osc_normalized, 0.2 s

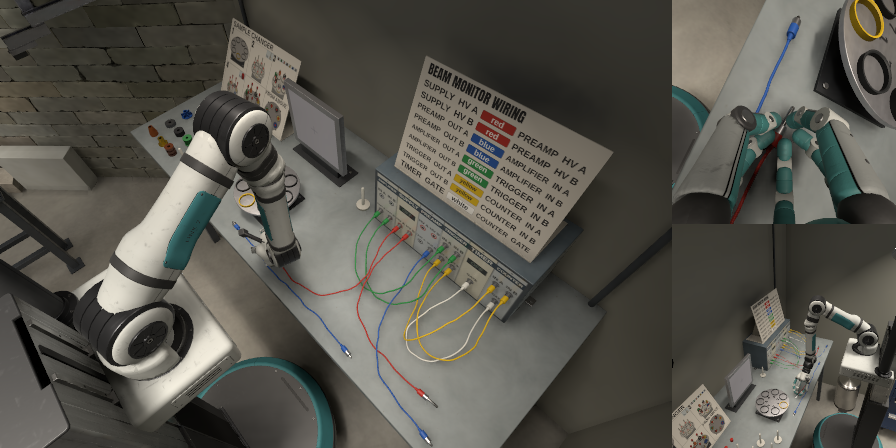R 409 223 28, 10 63 -77, 90 -38 -20, 21, tips 0 -19 147, 17 -6 146, 11 15 147, -10 15 146, -17 -7 146. Base. Camera 186 -435 1064, 34 46 -82, 74 -67 -7

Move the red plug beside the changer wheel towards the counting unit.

[0.076, -0.041, 0.003, 0.000, 0.001, 0.047, 0.73, 0.000, 0.000, 0.000, 0.000, 0.000, 0.000, 0.000, 0.000, 0.000, 0.000, 0.000, 0.000, 0.001, 0.006, 0.001, 0.000, 0.000, 0.000]
